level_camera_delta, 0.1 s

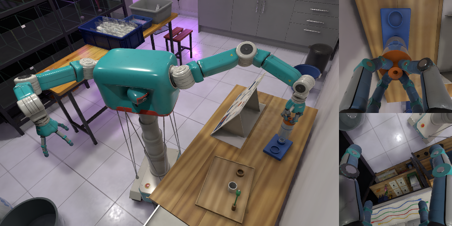R -566 728 616, 0 100 0, 96 0 -28, 126, tips 0 -73 123, 72 0 123, 0 72 123, -72 0 123. L 519 873 783, -1 100 -2, -100 -1 -1, 15, tips 0 15 121, 15 0 121, 0 -14 121, -14 0 120. Base. Camera 1083, -7 70 71, 100 10 0

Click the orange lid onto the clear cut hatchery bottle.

R500500500m500500500r500500500 L500501500500500500485t500487493i482500489m500518489r518500490 B500500500
